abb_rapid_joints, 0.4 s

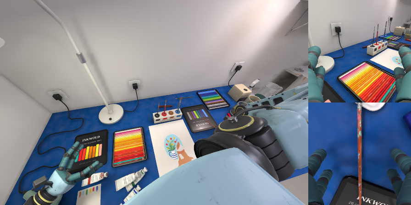R joints 34 117 -103 105 111 -25 -123, 103 -583 33, -2 0 -100, -7 100 0, 95, tips 19 -58 132, 19 54 132, -19 54 132, -19 -54 132. L joints -27 50 -9 119 142 -41 -17, 366 117 193, 38 -93 0, -93 -38 0, 112, tips 19 66 131, 19 -66 131, -19 -66 131, -19 66 131. Torso joints 699. Base. Head -34 49. Camera 115 -45 657, 54 -37 -75, -56 -83 0
T_ROB_R: MoveAbsJ [33.7,117.4,-103.4,104.9,110.6,-24.6,-123.2], vmax, fine, tool0;
T_ROB_R: g_MoveTo 95.4;
T_ROB_R: Set_thumb [18.6,-57.5,132.3];
T_ROB_R: Set_index [18.6,54.1,131.9];
T_ROB_R: Set_middle [-18.6,54.4,131.9];
T_ROB_R: Set_ring [-18.6,-54.1,131.7];
T_ROB_L: MoveAbsJ [-26.7,50.3,-8.6,119.4,141.6,-41.2,-17.3], vmax, fine, tool0;
T_ROB_L: g_MoveTo 111.7;
T_ROB_L: Set_thumb [18.6,66.0,131.1];
T_ROB_L: Set_index [18.6,-66.1,131.0];
T_ROB_L: Set_middle [-18.6,-66.1,131.1];
T_ROB_L: Set_ring [-18.6,66.1,131.1];
Set_torso [699.1];
Set_base [0.0,0.0,0.0];
Set_head [-34.3,48.8];

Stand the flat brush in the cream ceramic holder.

T_ROB_R: g_MoveTo 111.7;
T_ROB_R: Set_thumb [18.6,-63.0,131.1];
T_ROB_R: Set_index [18.6,62.7,131.0];
T_ROB_R: Set_middle [-18.6,62.8,131.1];
T_ROB_R: Set_ring [-18.6,-62.6,131.1];
Set_base [-0.1,-0.1,0.0];
